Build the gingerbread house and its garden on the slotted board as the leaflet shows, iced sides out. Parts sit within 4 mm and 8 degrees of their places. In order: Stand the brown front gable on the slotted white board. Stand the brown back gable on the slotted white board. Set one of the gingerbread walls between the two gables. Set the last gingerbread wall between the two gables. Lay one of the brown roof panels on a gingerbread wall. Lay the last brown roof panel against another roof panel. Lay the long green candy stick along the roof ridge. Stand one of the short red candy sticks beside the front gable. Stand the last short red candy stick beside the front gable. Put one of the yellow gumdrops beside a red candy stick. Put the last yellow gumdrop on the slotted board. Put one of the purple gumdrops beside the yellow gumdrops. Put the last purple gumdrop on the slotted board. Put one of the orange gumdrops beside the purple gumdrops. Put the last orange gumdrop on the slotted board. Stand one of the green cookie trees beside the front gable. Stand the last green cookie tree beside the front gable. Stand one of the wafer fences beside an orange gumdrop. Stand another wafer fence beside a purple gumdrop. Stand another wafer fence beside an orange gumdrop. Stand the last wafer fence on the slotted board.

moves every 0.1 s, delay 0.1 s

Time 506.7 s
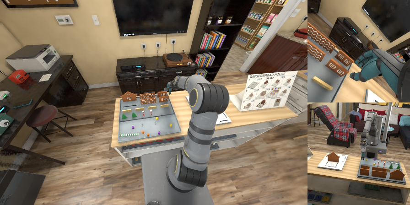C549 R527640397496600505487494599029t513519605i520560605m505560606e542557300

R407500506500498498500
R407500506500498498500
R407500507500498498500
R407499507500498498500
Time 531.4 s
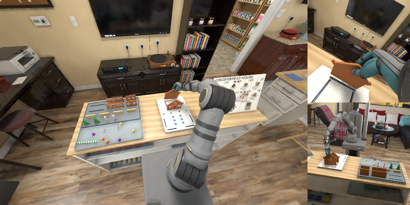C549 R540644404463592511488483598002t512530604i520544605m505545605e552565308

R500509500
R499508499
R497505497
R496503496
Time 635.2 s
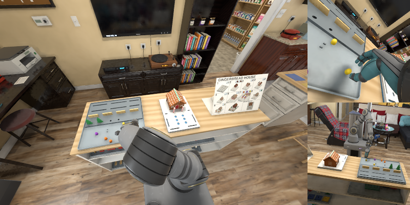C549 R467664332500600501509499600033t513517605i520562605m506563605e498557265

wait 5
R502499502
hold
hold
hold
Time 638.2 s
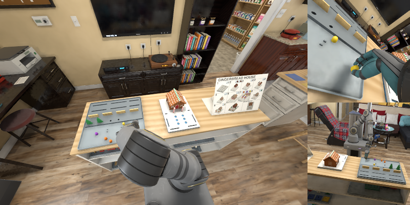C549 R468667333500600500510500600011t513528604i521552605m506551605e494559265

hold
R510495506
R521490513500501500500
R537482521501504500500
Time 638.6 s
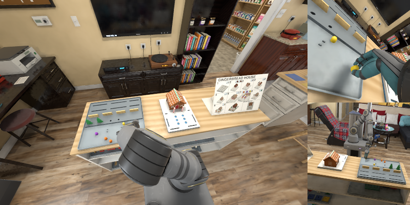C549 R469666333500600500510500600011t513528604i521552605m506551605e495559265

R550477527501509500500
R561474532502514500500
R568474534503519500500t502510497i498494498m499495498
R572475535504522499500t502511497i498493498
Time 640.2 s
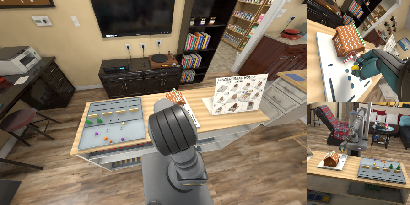C549 R533650357507599509570488571010t513528604i520551605m505550604e508552276

hold
B500503500
B500513500
R500500500 B499527500
Rt500512496 B499541500
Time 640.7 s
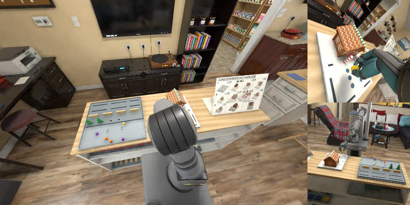C549 R531650357507599509570488571010t513528604i520551605m505550604e506552275

B499551501
B499557501
B499560500
B499559500
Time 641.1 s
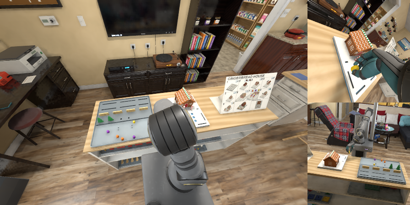C549 R530647358507599509570488571010t512528604i520551605m505550605e505549277

B499553500
B499544500
B500533500
B500519500
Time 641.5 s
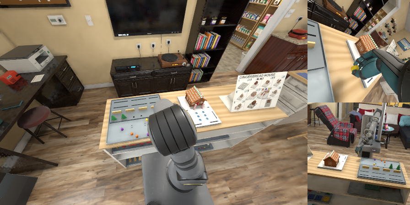C549 R532650357508599509570488570010t512528604i520551605m505550605e508552276

hold
hold
hold
hold
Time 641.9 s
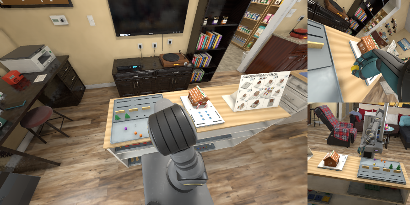C549 R534649358507599509570488571010t512528604i520551605m505550605e510551276

R508500503500503500500
R519500506501506499500
R534501509502511498500
R546503512503516498500
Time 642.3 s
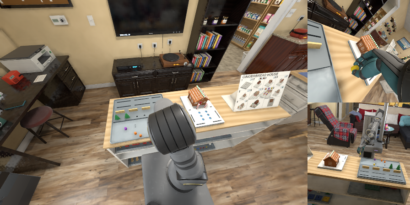C549 R537650357508599509571488569010t512528604i520551605m505550605e510553276

R558505514503520497500
R566507515503522497500
R570508516502523496500
R572509516502523496500
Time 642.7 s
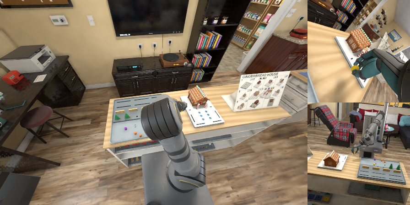C549 R553652361513599510583484553010t512529604i520551605m504550605e506557285

R574510517502522497500
R576511518502520497500
R577514518502518497500
R577517517501516497500
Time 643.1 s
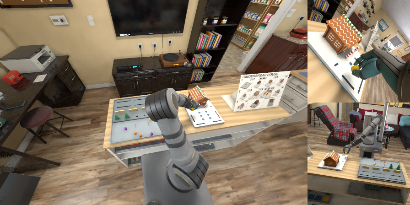C549 R576655366519598508593480531010t512529604i521551605m504550605e508565302

R572520516501511498500
R565521514501507499500t502512496i498492497m501496498
R552518512
R538514509
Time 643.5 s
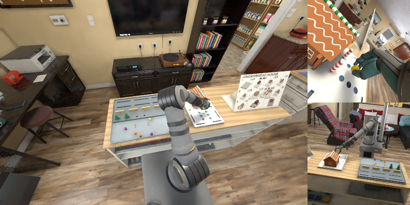C549 R599660371522597506596477517010t512529604i520551605m505550605e519574317

R523508506
hold
hold
hold
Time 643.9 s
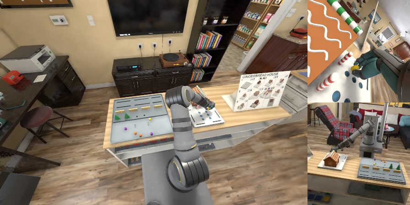C549 R609664373522597506596477516010t512529604i520551605m505550605e526579322

R501500500
hold
R500501500
R499505500
R499510500499500500500
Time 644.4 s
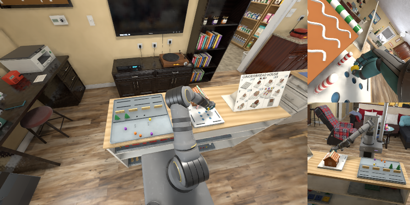C549 R609664373522597506596477516010t512529604i520551605m505550605e526579322

R498513500498500500500
R499514500e502508505
R499513500e501508505
R500511500e501507504
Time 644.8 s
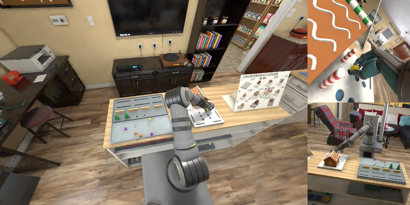C549 R609668373522597505596477517010t512529604i520551605m506550605e526581323

R498508500e499506503
R497505500e498503501
R496502500
R497502499500500501500
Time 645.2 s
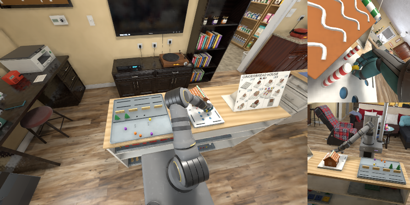C549 R608671373522597505596477517010t512529604i520551605m506550605e526583324

R500503499498500507500
R503502500497500514500
R505502501497500518500
R506502502497500518500t501510497i498490497
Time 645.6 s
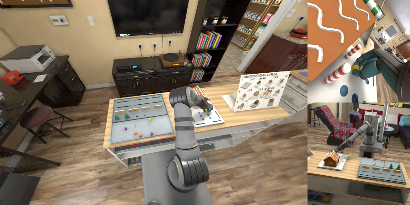C549 R608672373514599503598486517010t513530604i521552605m506551605e530581323

hold
R503501501499500507500
hold
hold
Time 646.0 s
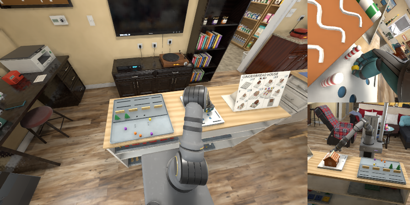C549 R609672373501600501599499517010t512529604i520551605m506551605e543576320

hold
hold
R501500500501500500500
R501499500502500500500
R501499500503500500500
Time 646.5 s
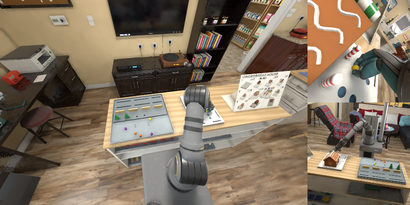C549 R609672373500600501599500517010t512529604i520551605m506551605e543576320

R501499500503500500500t502509498i498493498m500497499
R500498500t501503499i499498499m500499499
Rt500499500i500501500m500501500
R500497500i500501500m500502500
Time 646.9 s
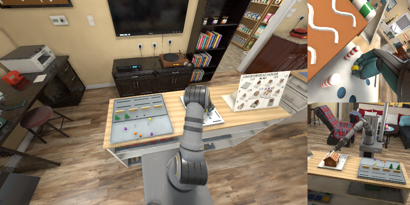C549 R609672373500600504599499517011t513528604i520552605m506551604e543575319

R500496500t500499500i500502500m500502500
R500490500t500498500i500502500m500503500
R500483500t500494500i500506500m500506500
R500478500t500494500
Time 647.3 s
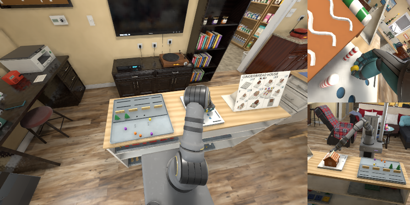C549 R609670373500600504599499517015t512526604i520554605m506553604e543574319

R500477501
R500483501m500502501
hold
hold
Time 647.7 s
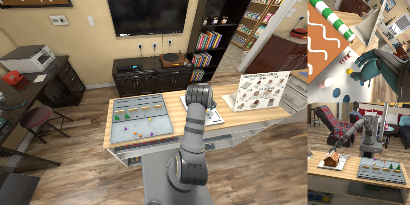C549 R609664374500600504599499517026t512520604i520559605m506559605e543571316

hold
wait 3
R500500499
R499500499
hold
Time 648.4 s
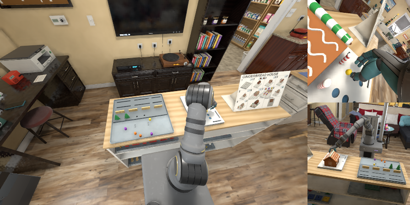C549 R609663373500600504599499517027t512520604i520559605m506559606e543570315

hold
hold
R490497497500499500500t500497500i500502500m500502500
R480493494500497500500t500496500i500503500m500503500
R467488491500490501500
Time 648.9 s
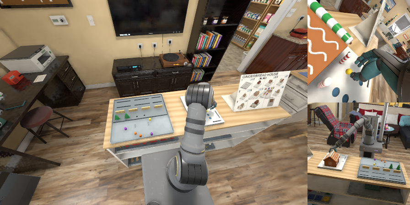C549 R608663373500600504599499517028t512520604i520560605m506560606e542570315

R458486489499481503500
R452487488497472506500
R449490488495465509500
R450493489493461510500
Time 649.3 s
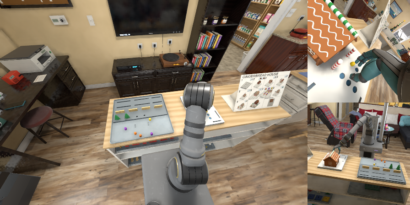C549 R594659369496600502593503537033t512516604i520562605m506562606e539560305

R452494491492459510500
R454495494491457510500
R456496495490456509500
R457497496489455508500
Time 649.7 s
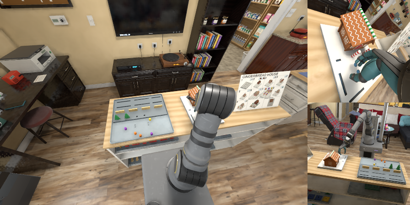C549 R580658366488599491571515569033t512516604i520562605m506562606e545556297

R457497497490455506500
R456498497491454505500
R456499497492454503500
R456499497494453502500
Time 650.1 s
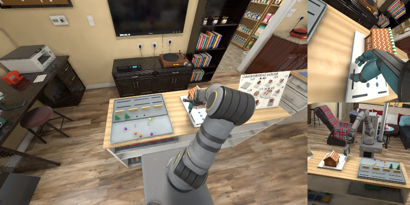C549 R567657364490596474530528591033t512516604i520562605m506562606e551555293

R456498496496453501500
R455498496499453501500e512503499
R455499495501453501500e513504499
R455500495503454502500e515505499
